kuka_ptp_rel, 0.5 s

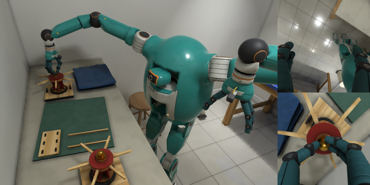R joints 96 98 -113 66 -61 72 145, 376 -663 170, 2 2 -100, 97 23 2, 14, tips 0 -17 145, 12 10 144, -12 18 146. L joints 118 111 -80 125 -58 105 -48, 271 369 366, 0 0 -100, 0 -100 0, 126, tips 0 75 145, 12 -74 147, -12 -74 147. Torso joints 486. Base. Camera 848 466 792, -62 -54 -57, -67 74 4

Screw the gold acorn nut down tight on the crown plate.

R: PTP_REL {A1 0.03, A2 0.04, A3 0.01, A4 0.11, A5 -0.06, A6 0.02, A7 0.40}
R: GRIP(23.6)
R: SET_thumb({thumb_x 0.0, thumb_y -22.9, thumb_z 8.1})
R: SET_index({index_x 0.0, index_y 11.1, index_z 3.1})
R: SET_middle({middle_x 0.0, middle_y 22.7, middle_z 7.1})
L: PTP_REL {A1 0.01, A2 0.06, A3 0.01, A4 0.01, A5 0.00, A6 0.01, A7 -0.04}
